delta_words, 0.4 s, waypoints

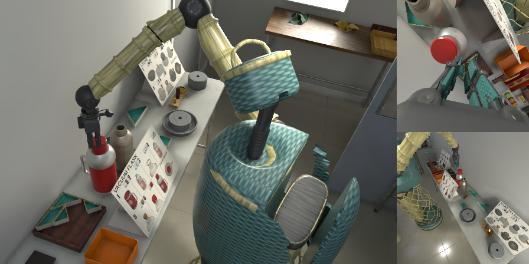R -329 1026 982, -2 100 2, 28 2 -96, 18. Base. Camera 1388, 6 69 72, 100 -9 0

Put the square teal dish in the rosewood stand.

R right 90 up 3 away 139 cw 9 tipright 1 B500500500
